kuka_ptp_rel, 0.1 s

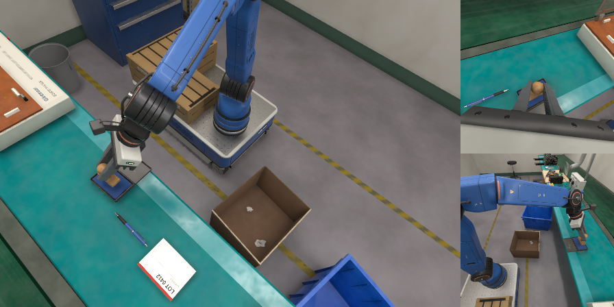R joints 74 10 96 -33 53 63, 359 -810 90, -31 -50 -81, -85 52 0, 29. Camera 768 -865 750, -25 45 -86, 75 65 12

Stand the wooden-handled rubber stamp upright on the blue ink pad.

PTP_REL {A1 0.02, A2 0.06, A3 0.56, A4 -0.25, A5 -0.53, A6 0.40}
GRIP(20.1)
